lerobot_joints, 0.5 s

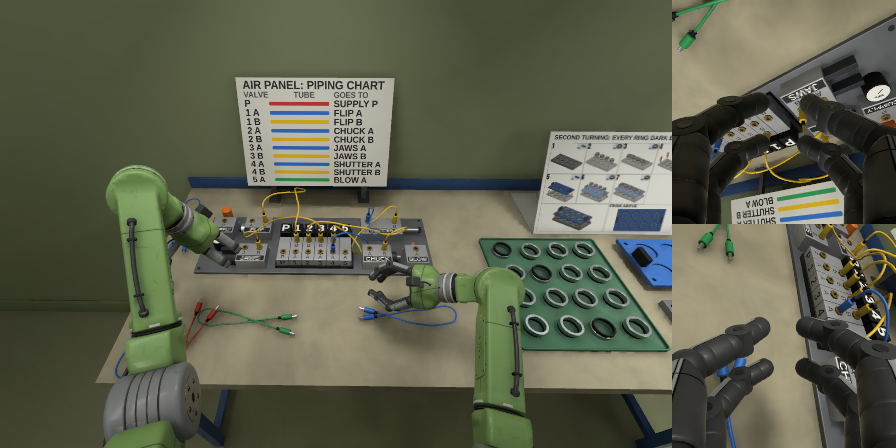R joints 15 -21 60 60 92 -104 11, 539 -97 100, 36 79 -50, 87 -9 48, 18, tips 19 -17 147, 18 17 146, -18 17 146, -18 -17 147. L joints 14 1 58 67 75 -144 -73, 579 252 179, 31 -21 -93, 57 82 0, 22, tips 18 19 146, 18 -19 147, -18 -19 146, -18 19 147. Torso joints 775. Base. Head 0 46. Camera 114 0 743, 70 0 -72, 0 -100 0
{"right_j1.pos": 15.0, "right_j2.pos": -20.9, "right_j3.pos": 59.8, "right_j4.pos": 59.9, "right_j5.pos": 91.8, "right_j6.pos": -104.4, "right_j7.pos": 11.1, "right_grip.pos": 14, "right_thumb_x.pos": 18.6, "right_thumb_y.pos": -17.3, "right_thumb_z.pos": 146.6, "right_index_x.pos": 18.4, "right_index_y.pos": 17.0, "right_index_z.pos": 146.1, "right_middle_x.pos": -18.4, "right_middle_y.pos": 16.7, "right_middle_z.pos": 146.3, "right_ring_x.pos": -18.4, "right_ring_y.pos": -16.8, "right_ring_z.pos": 146.8, "left_j1.pos": 14.5, "left_j2.pos": 1.3, "left_j3.pos": 58.3, "left_j4.pos": 67.1, "left_j5.pos": 74.8, "left_j6.pos": -144.1, "left_j7.pos": -73.4, "left_grip.pos": 17, "left_thumb_x.pos": 18.3, "left_thumb_y.pos": 18.8, "left_thumb_z.pos": 146.4, "left_index_x.pos": 18.4, "left_index_y.pos": -19.0, "left_index_z.pos": 146.6, "left_middle_x.pos": -18.4, "left_middle_y.pos": -19.2, "left_middle_z.pos": 146.3, "left_ring_x.pos": -18.4, "left_ring_y.pos": 19.0, "left_ring_z.pos": 146.5, "t1.pos": 775.1, "forward.pos": 0.0, "left.pos": 0.0, "turn_left.pos": 0.0, "pan.pos": 0.0, "tilt.pos": 45.7}

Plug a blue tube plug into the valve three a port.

{"right_j1.pos": 16.4, "right_j2.pos": -19.3, "right_j3.pos": 57.4, "right_j4.pos": 52.8, "right_j5.pos": 99.3, "right_j6.pos": -103.3, "right_j7.pos": 19.2, "right_grip.pos": 15, "right_thumb_x.pos": 18.5, "right_thumb_y.pos": -17.5, "right_thumb_z.pos": 146.6, "right_index_x.pos": 18.4, "right_index_y.pos": 16.4, "right_index_z.pos": 146.3, "right_middle_x.pos": -18.4, "right_middle_y.pos": 17.0, "right_middle_z.pos": 146.4, "right_ring_x.pos": -18.4, "right_ring_y.pos": -16.5, "right_ring_z.pos": 146.1, "left_j1.pos": 14.4, "left_j2.pos": 1.3, "left_j3.pos": 58.3, "left_j4.pos": 67.1, "left_j5.pos": 74.8, "left_j6.pos": -144.1, "left_j7.pos": -73.4, "left_grip.pos": 17, "left_thumb_x.pos": 18.3, "left_thumb_y.pos": 18.2, "left_thumb_z.pos": 146.5, "left_index_x.pos": 18.4, "left_index_y.pos": -18.9, "left_index_z.pos": 146.9, "left_middle_x.pos": -18.4, "left_middle_y.pos": -19.8, "left_middle_z.pos": 146.4, "left_ring_x.pos": -18.4, "left_ring_y.pos": 19.7, "left_ring_z.pos": 146.1, "t1.pos": 775.1, "forward.pos": 0.0, "left.pos": 0.0, "turn_left.pos": 0.0, "pan.pos": 0.0, "tilt.pos": 45.8}
